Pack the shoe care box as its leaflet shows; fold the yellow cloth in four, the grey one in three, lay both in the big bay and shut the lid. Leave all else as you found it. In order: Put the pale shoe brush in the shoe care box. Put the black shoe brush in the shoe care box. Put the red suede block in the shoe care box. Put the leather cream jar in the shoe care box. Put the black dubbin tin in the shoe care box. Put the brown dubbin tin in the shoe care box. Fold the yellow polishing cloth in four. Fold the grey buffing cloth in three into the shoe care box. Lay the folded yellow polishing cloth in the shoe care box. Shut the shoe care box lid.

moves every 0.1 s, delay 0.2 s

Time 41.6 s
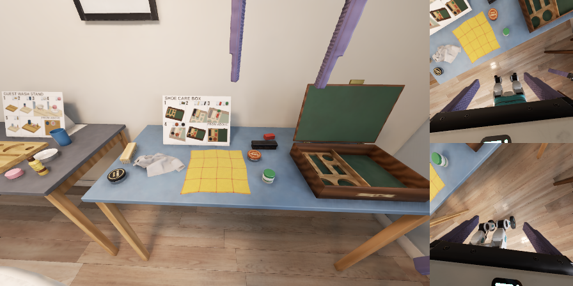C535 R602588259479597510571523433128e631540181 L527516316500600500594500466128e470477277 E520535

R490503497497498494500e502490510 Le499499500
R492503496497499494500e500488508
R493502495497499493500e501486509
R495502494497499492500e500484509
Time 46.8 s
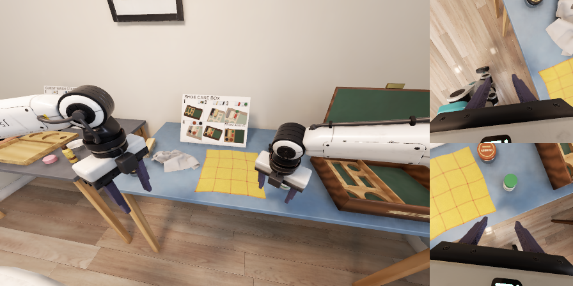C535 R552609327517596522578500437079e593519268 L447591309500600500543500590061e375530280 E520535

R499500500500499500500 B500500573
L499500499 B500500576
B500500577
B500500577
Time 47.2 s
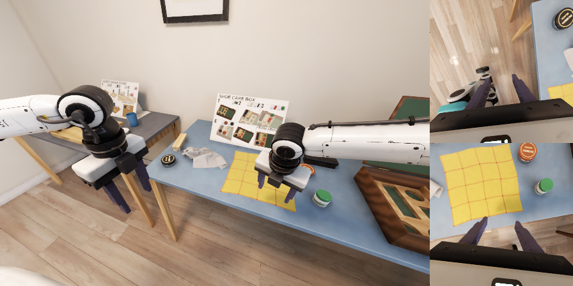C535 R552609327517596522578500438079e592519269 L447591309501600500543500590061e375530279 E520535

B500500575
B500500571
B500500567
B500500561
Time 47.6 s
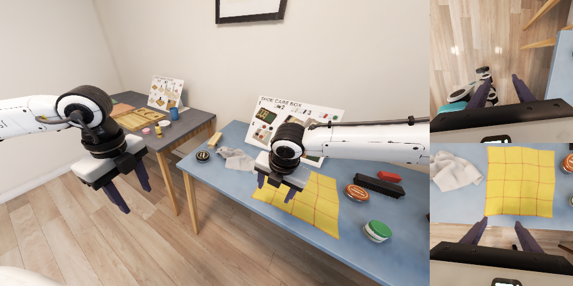C535 R552609327517596522578500438079e593519268 L447591309501600500543500590061e375530279 E520535

B500500553
R501500500 L501500501 B500500545
B500500536
R501500500 B500500526
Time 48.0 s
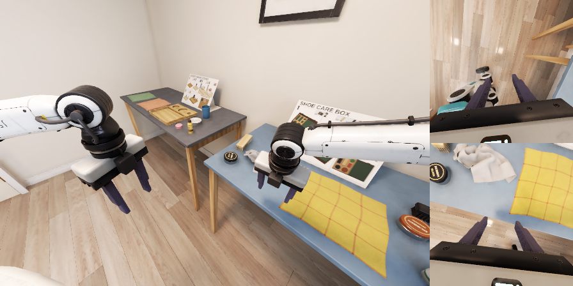C535 R552609327517596522578500438079e593519267 L447591309501600500543500590061e376530281 E520535

B500500516
R501500499 L501500500 B501500506
B507500500
R501500500500501500500 B517500499
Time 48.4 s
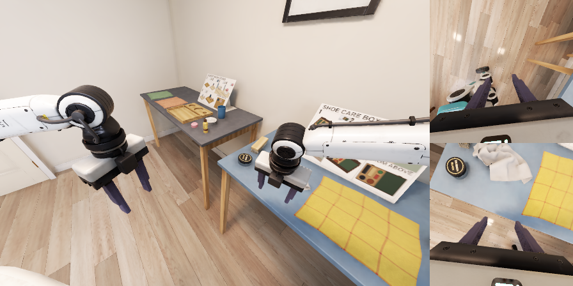C535 R552609327517596522578500438079e595519266 L447591309501600500543500590061e377530283 E520535

R501501502 B529500500
R500501502500500500500 B540500500
B549500500
R501501501 B556500499
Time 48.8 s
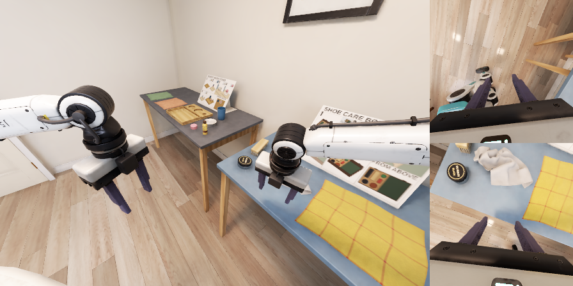C535 R553608327518596522578500437079e595519268 L448591309501600500543500590061e378530286 E520535

B561500499
B563500500
B563500500
B561500499
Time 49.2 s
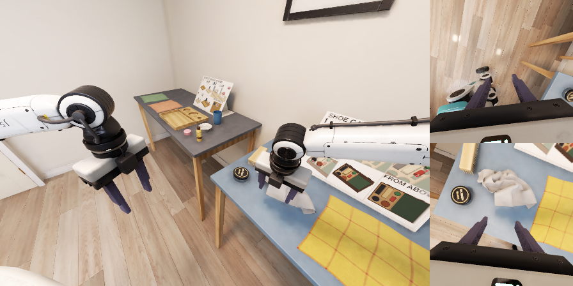C535 R553609327518596522578500438079e595519266 L447591309500600500543500590061e377530283 E520535

B557500499
B552500499
B544500500
B534500500
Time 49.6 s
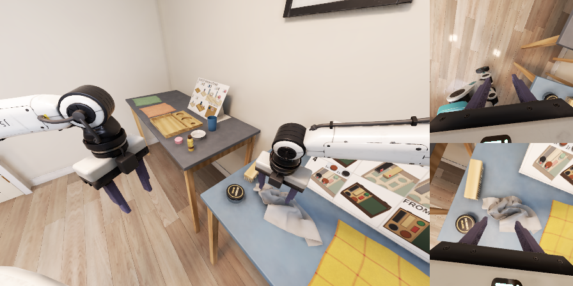C535 R553609327517596522578500438079e594518265 L447591309500600500543500590061e377530283 E520535

B523500500
B512500500
hold
hold
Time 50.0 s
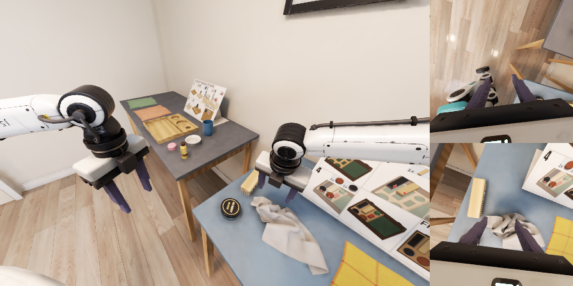C535 R552609326517596522578500437079e594518265 L447591309500600499543500590061e377530283 E520535

hold
hold
hold
R497502511501500499500
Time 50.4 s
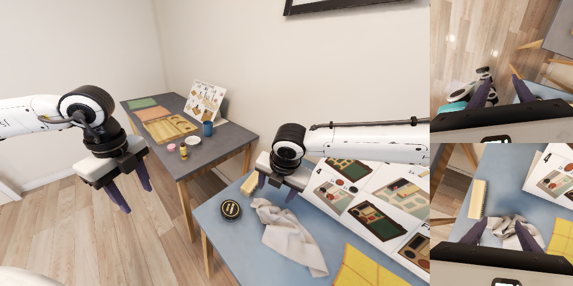C535 R553609327518596522578500438079e594519266 L447591309500600500543500590061e377530283 E520535

R494505523
R492507527502500499500
R492506527503501498500
R492505527
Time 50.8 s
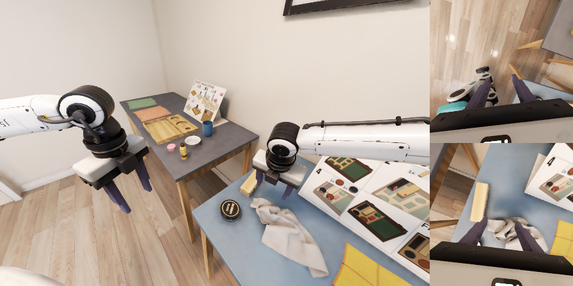C535 R551610333519596523578500437079e589522270 L447591309500600500543500590061e377530283 E520535

R492506527502500498500
R493506527503500498500
R493505527503500498500
R493505525503500499500e477510509
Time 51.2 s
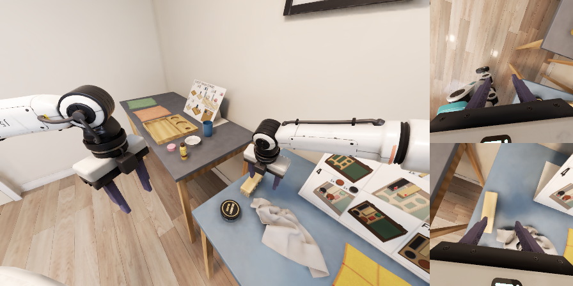C535 R547613345522594526577499437079e579527275 L447591309500600500543500590061e377530283 E520535

R493505522503500499500
R496503514
hold
hold
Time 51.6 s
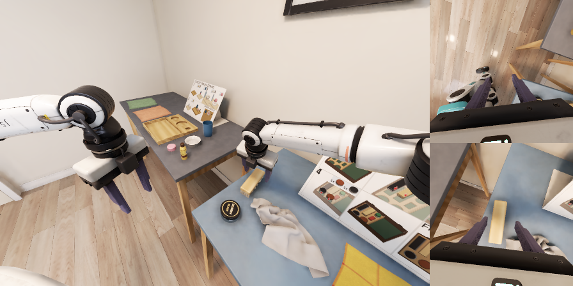C535 R544615355524593529577500436079e571532278 L447592309500600500543500590061e377530283 E520535

hold
R500512501500500500490
R500524502500500500482
R499527502
